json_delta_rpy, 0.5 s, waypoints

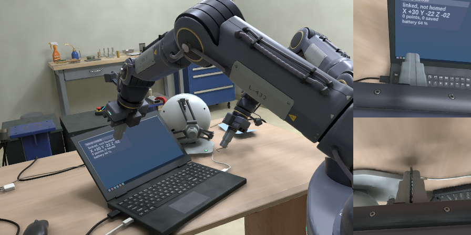R 481 -558 780, 44 42 -79, -69 73 1, 2. L 681 -131 961, 52 -24 -82, -42 -91 0, 0. Camera 184 670 1262, 35 -89 -27, -94 -34 -8

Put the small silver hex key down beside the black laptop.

{"right": {"position": {"x": 8.0, "y": 59.6, "z": 2.5}, "rotation": {"roll": -0.1, "pitch": -0.2, "yaw": -22.0}, "grip": 0.00}, "left": {"position": {"x": 0.2, "y": 0.0, "z": -0.1}}}
